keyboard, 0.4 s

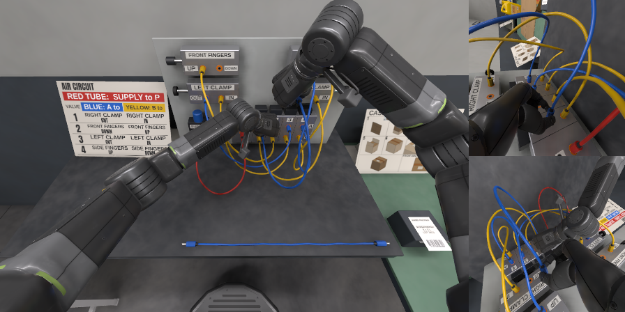R 171 284 464, 47 57 67, -77 64 0, 2, tips 15 35 124, 17 59 126, 7 45 63, -10 43 56, -22 42 50. L 102 479 543, -10 74 67, -99 -14 0, 3, tips 17 -34 125, 16 -58 126, 7 -45 62, -10 -43 55, -22 -42 50. Base. Head 0 48. Camera 619, 0 75 67, 100 0 0

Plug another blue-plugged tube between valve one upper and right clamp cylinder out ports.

R> a1 r1 s1 x2 thumb -1 -1 0 L> a2 s1 x3 thumb -1 0 0 index 0 -1 1
